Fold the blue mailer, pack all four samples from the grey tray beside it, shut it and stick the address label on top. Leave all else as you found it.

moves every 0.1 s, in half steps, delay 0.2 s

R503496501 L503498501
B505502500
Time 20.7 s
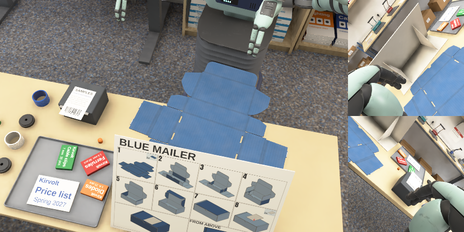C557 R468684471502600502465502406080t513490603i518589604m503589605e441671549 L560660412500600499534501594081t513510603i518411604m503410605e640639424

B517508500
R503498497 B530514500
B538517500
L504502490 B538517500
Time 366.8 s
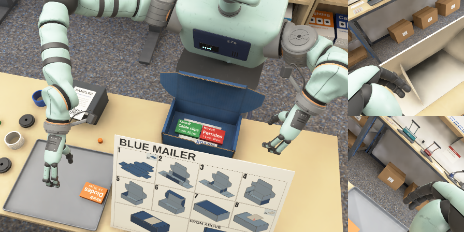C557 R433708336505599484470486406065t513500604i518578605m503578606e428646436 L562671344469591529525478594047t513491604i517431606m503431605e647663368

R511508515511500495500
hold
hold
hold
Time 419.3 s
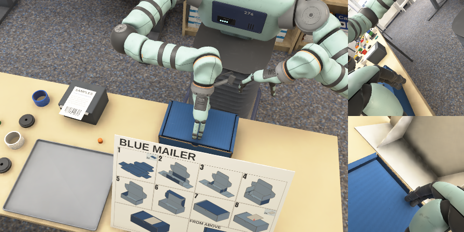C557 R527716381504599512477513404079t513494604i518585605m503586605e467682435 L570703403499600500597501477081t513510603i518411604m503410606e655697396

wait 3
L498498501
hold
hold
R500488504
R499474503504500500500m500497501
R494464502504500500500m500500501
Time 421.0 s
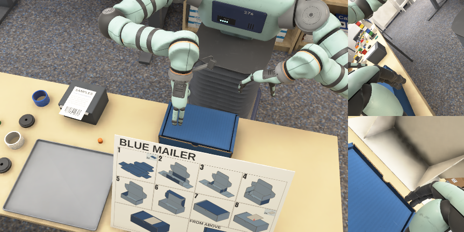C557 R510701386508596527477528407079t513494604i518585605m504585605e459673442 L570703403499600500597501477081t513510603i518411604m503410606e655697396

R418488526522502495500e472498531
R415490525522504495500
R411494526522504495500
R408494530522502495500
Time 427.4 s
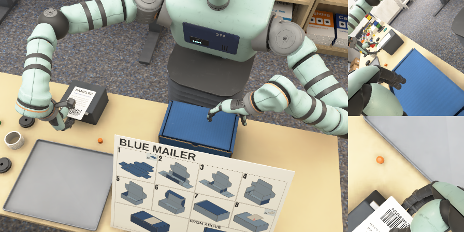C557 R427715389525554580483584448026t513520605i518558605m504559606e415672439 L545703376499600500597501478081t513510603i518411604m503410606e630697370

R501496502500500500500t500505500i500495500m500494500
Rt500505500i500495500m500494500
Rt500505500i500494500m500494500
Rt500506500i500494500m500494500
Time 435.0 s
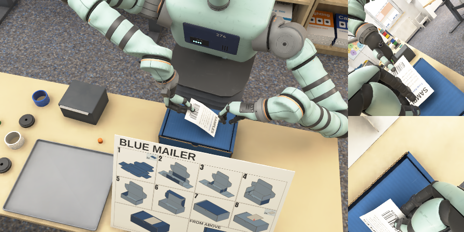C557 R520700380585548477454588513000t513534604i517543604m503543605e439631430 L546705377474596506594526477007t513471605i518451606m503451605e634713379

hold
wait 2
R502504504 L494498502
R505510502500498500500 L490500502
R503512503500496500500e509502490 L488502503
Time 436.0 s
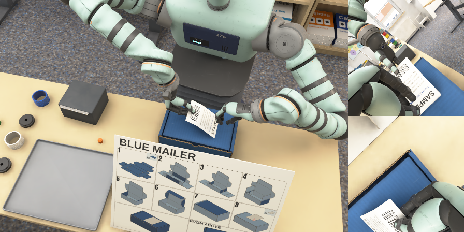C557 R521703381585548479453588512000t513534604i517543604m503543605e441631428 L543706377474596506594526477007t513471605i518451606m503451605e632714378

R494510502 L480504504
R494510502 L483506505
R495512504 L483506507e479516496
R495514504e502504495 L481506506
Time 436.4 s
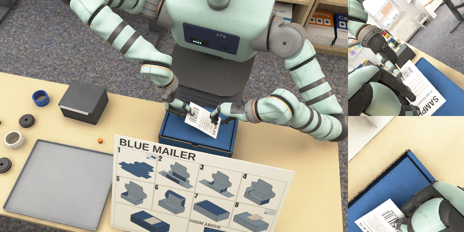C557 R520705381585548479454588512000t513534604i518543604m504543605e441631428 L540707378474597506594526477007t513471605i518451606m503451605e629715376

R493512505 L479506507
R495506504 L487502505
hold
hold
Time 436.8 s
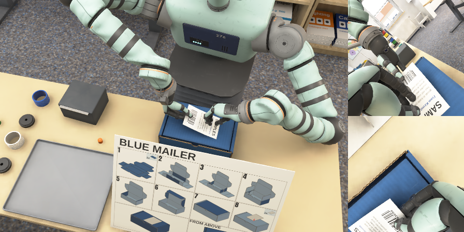C557 R519709381585548479454588512000t513534604i518543604m504543605e441631428 L536709378474597506594526477007t513471605i518451606m503451605e625717375

hold
L501506502
L501514502
L501514502
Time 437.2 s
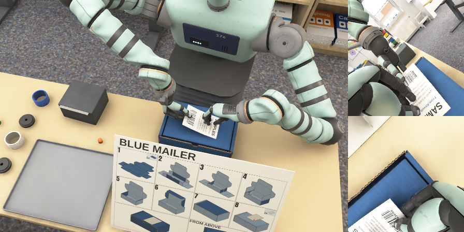C557 R519709381585548479453588512000t513534604i518543604m504543605e441632428 L535710379474596506594526477007t513471605i518451606m503451605e625718375

L501512502
L499510503
L500512504
L504496500
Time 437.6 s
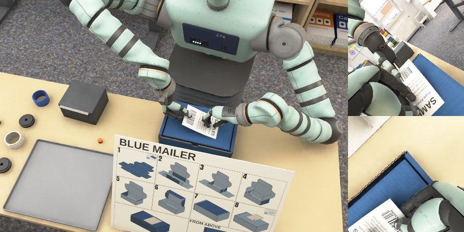C557 R518709381585548479454588512000t513534604i518543604m504543605e441631428 L535713378474597505594526476007t513471605i518451606m503451605e625720377

L504496500
hold
R504494500
hold
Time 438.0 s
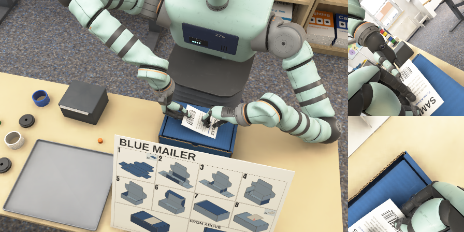C557 R518709382585548479454588512000t513534604i518543604m504543605e441632427 L535713379475597506594526477007t513471605i518451606m503451605e626720377

hold
Le506492498
Le511484495
Le511484495
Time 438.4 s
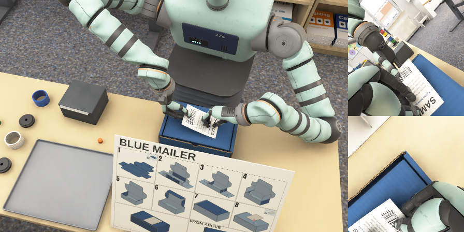C557 R518709382585548479454588512000t513534604i518543604m504543605e441632428 L535713379474597506594526477007t513471605i518451606m503451605e625720377

hold
hold
hold
hold
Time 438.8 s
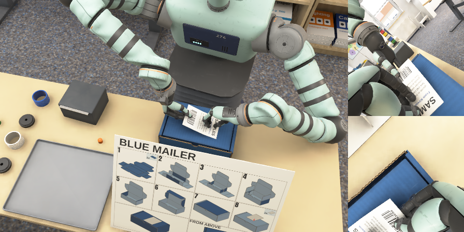C557 R519709381585548479453588512000t513534604i518543604m504543605e441632428 L535713379474596506594526477007t513471605i518451606m503451605e628717376

hold
Le519468494
Rt501509497 Le538432488
Le540418488
Le535418490
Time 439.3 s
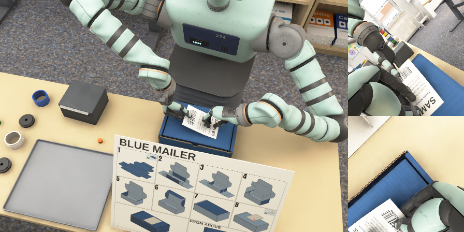C557 R519709381585548479454588512000t513534604i518543604m504543605e441632428 L535713379474597506594526477007t513471605i518451606m503451605e630714376

Le527418493
Le518432497
hold
hold
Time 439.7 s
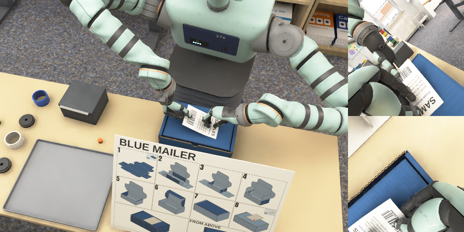C557 R519709381585548479454588512000t513535604i518543605m504543605e441632428 L535713378475597506594526477007t513471605i518451606m503451605e638695374

hold
hold
L500500504
L498502505
L497504503
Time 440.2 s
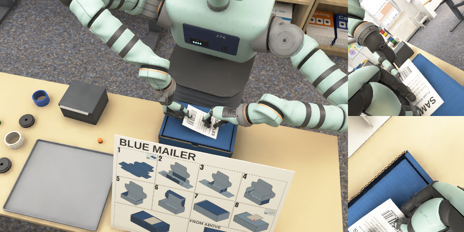C557 R519709381585548479453588512000t513535604i518543605m504543605e441632428 L535713378474596506594526477007t513471605i518451606m503451605e639691374

L499506503
L499508503
L499508503
Lt500502500
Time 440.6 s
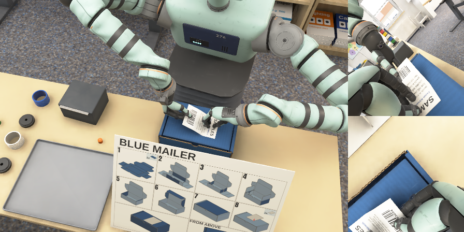C557 R519709381585548479453588512000t513535604i518544605m504543605e441632428 L535714379474596506594526477006t513469604i518451606m503451605e639692374

hold
Lt500504501
hold
Rt501507498i499496499m500497499 Lt500505502
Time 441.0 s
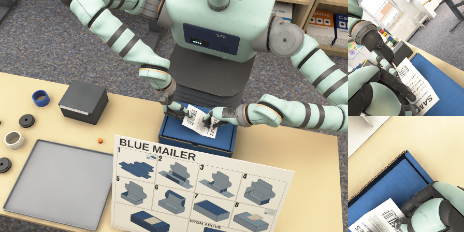C557 R519709381585548479453588512000t513535604i518544605m504543605e441632428 L536714379474597506594526477004t513468604i518451606m503451605e639692374

Rt500502499i500499499m500499499
R498496501t500499500i500501500m500501500
R494494502t500499500m500501500 Lt500506502
R489494505t500498500i500502500m500502500
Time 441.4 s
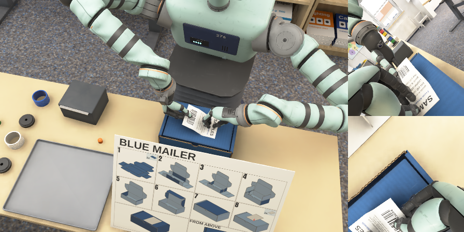C557 R519709381585548479453588512000t513534604i518544605m504543605e441632428 L535714379474597506594526477005t513468604i518451606m503451605e639692374

R482494508t500497500i500502500m500502500 Lt500507502
R475494508t500494500i500506500m500507500
R467490509t500491500i500510499m500511499 Lt500511502
R461488510i499509499m500510499 Lt500513503
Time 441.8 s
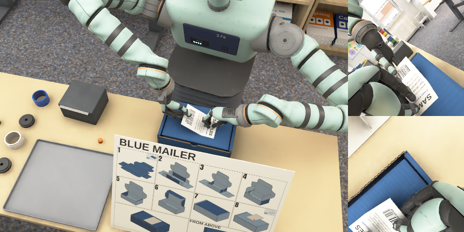C557 R517709382585548479454588512002t513532604i518547605m504547606e439632429 L535714379474596506594526477002t513465604i518451606m503451605e639692374

R458488513i499507499 Lt500514503
R459486515501498502500m500501500 Lt500515503
R457480516500488504500m500498500 L501504502
R455472517501480508500 Lt500515502
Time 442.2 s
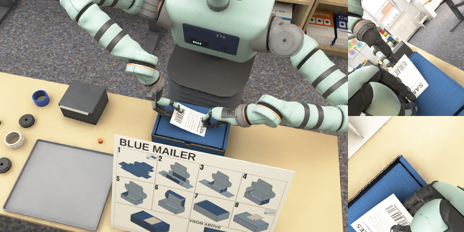C557 R509707384585548479454588512021t513524604i518558605m504558605e433633435 L535714379474596506594527477002t513466603i518451606m503451605e639692374

R453466517502478510500i500499500 Lt500516503
R450460521501478508500i500498501 Lt500516503
R451458523501478508500 Lt500517503
R453460522500476511500i500498501
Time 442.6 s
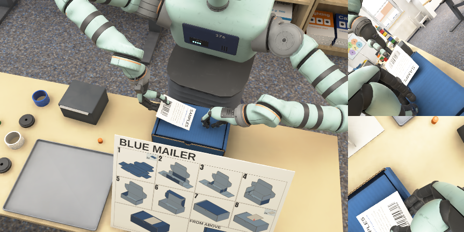C557 R499702388585552489448585507022t513523604i517560604m504556605e426635444 L535714379474596506594527477004t513467603i518451606m503451605e639692374

R456466518500476511500 Lt500517503
R459470515500476511500i501498500 Lt500518503
R460472514499476513500
R463474515497476514500
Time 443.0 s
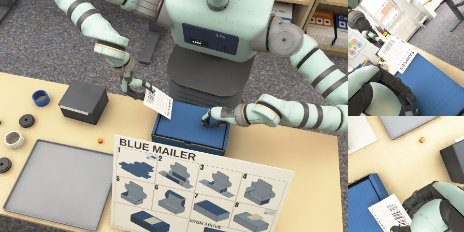C557 R488694393582558503443582497021t513523604i517557606m504556605e422636453 L535714379474596506594527477005t513468603i518451606m503451605e639692374

R464474513496476512500i500499500 Lt500519503
R466474512498478512500
R470474510498478512500 Lt500519503
R473476509498478512500 Lt500520503
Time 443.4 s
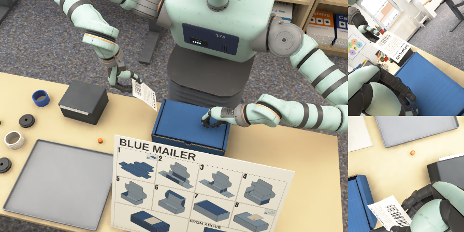C557 R479689397574565516437576485020t513523604i518556606m504556605e421636458 L535714379474596506594527477005t513469604i518451606m503451605e638692374

R485484506499486509500
Ri499500499e498504494
Lt501520503
hold
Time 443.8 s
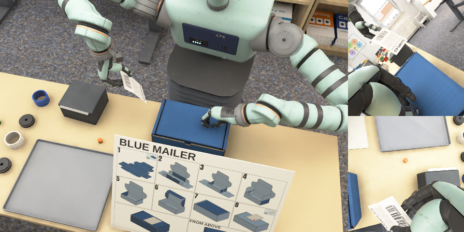C557 R472686400567570525435571475020t513523604i518556606m504556605e420635460 L534714379474596506594526477006t513469604i518451606m503451605e638692374

Ri500501500
hold
hold
hold
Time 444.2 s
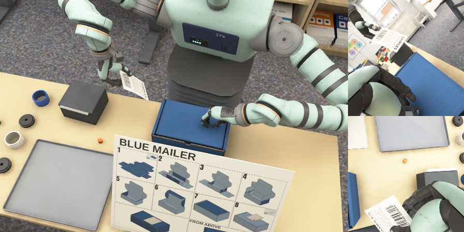C557 R472686400566571525434571474020t513523604i517556605m504556605e420636459 L534714379474596506594526477006t513470604i518451606m503451605e638692374

Ri501500501
hold
hold
hold
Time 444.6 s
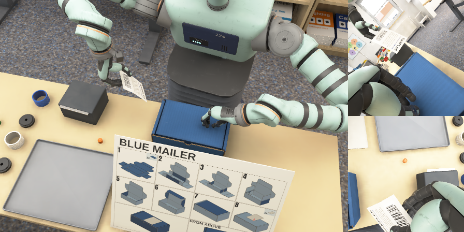C557 R472686400566571525434571474020t513523604i518556605m504556605e420636459 L534714379474596506594526477006t513470605i518451606m503451605e638692374

hold
hold
Ri499500500
Lt501519502
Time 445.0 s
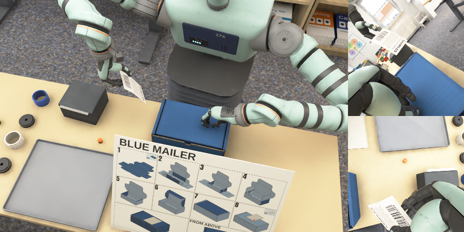C557 R472686400566571525434571474020t513523604i518556606m504556605e420636459 L534714379474596506594526477006t513470605i518451606m503451605e638692374

hold
Ri500500499
hold
hold
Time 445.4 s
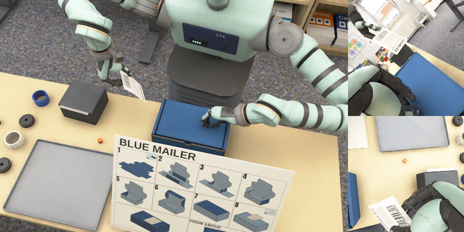C557 R472686400566571525434571474020t513523604i517556606m504556605e420636459 L534714379474596506594526477006t513470604i518451606m503451605e638692374

hold
hold
hold
hold
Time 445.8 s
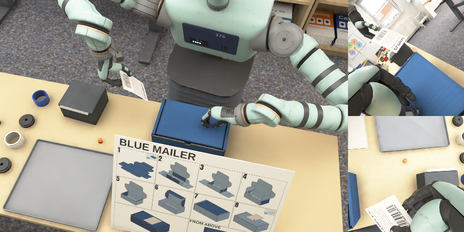C557 R472686400566571525434571474020t513523604i517556605m504556605e420636459 L534714379474596506594526477006t513470604i518451606m503451605e638692374

Ri500500501
hold
Lt501518502
hold
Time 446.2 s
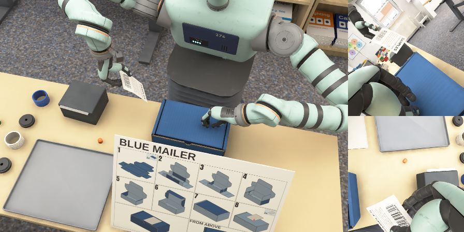C557 R472686400566571525434571474020t513523604i518556605m504556605e420636459 L534714379474596506594526477006t513470604i518451606m503451605e638692374

hold
Ri501500500
hold
hold
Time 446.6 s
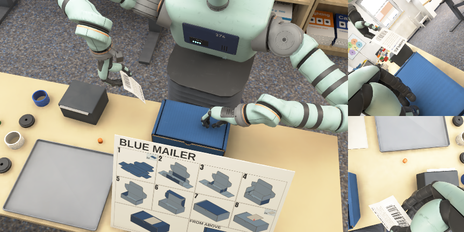C557 R472686400566571525434571474020t513523604i517556606m504556605e420636459 L534714379474596506594526477007t513470604i518451606m503451605e638692374

hold
R506498498500502500500i500500499 L504504500t501517503
R528498488501510497500 L506496500
R549496477502520495500i499500499 L510484498
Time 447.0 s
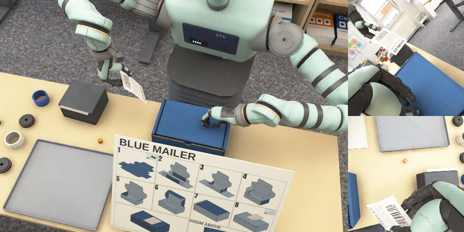C557 R472686400566571525434571474020t513523604i518556606m504556605e420636459 L534714379474596506594526477007t513470604i518451606m503451605e638692374

R560498473502526495500i499500500 L516478496t500512502
R565500475501528493500 L516476498t499497500
R565500479500526494500 L514478498t499487499
R564498482500526494500 L514480496t499486498
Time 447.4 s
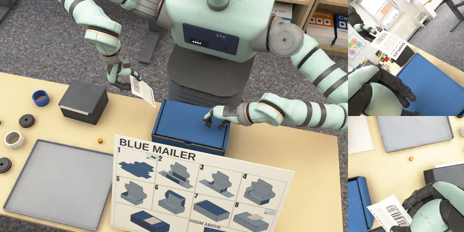C557 R482686395571568518433573484020t513523604i518556605m504556605e424633453 L536712378474596506594526477022t514485607i518451606m503451605e640690374

R567498483500522496500 L515484494498500494500
R568498482500516496500 L519486494498500490500
R566500481500514496500 L521486493497500488500
R564504482501514497500i500500501 L523486493496500486500
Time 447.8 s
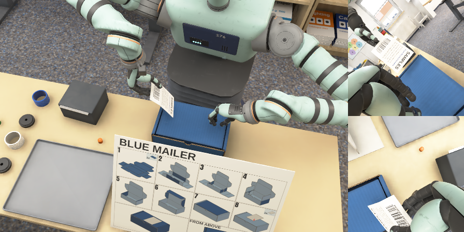C557 R496686389575566504434575497020t513523604i517556605m504556605e430629445 L540708377476597505594525476009t512472605i518451606m503451605e642686376

R565506484501514497500 L525488492498500486500
R566506486499514498500 L527490491498500486500
R566508486499514498500e552486463 L528492490496500486500
R562506487498514496500 L527494491496500486500
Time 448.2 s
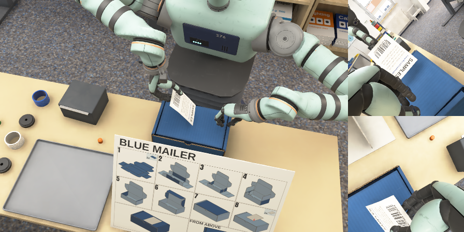C557 R511687384576564497436577505020t513523604i517556606m504556605e440625436 L545706375486599503596515476007t512471605i518451606m503451605e643681376

R538502493 L516496496
R511498500499502498500i501500499 L504498500
L499498503
hold
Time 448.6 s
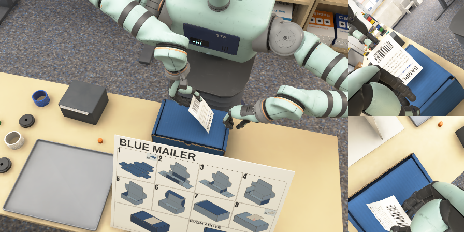C557 R523689381577564490437577510020t513523604i517556606m504556605e449622430 L551705373494600502597506476007t512471605i518451606m503451605e645677378

hold
hold
Lt501499500i500499500
Ri499500500 Lt514494499i500491501m500494502
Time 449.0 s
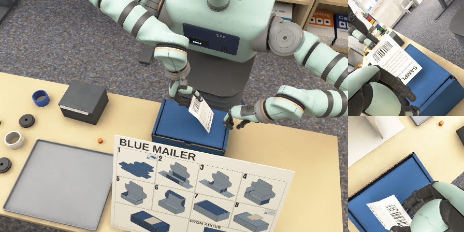C557 R523689381577563490438578510020t513523604i518556605m504556605e449623430 L551705373494600501597506476007t512471605i518451606m503451605e645677378

Lt533481491i503460498m499477505
Lt539467479i504443487m499448499
Lt527458467i504446477m500432481
Lt503459465i502467479m501450479
